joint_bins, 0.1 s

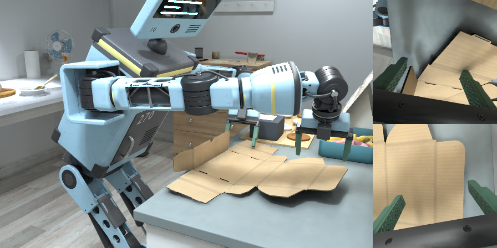R joints 124 5 -82 26 103 -92 -73, 695 -100 110, -3 34 -94, 100 8 -1, 107. L joints 107 60 -82 132 -91 63 -15, 393 137 26, 4 -50 -87, 100 8 0, 90. Torso joints 354. Base. Camera 780 -1100 447, -42 87 -27, 90 44 1

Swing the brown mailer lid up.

128 128 128 128 128 128 128 249 128 128 128 128 127 128 128 208 128 128 128 128
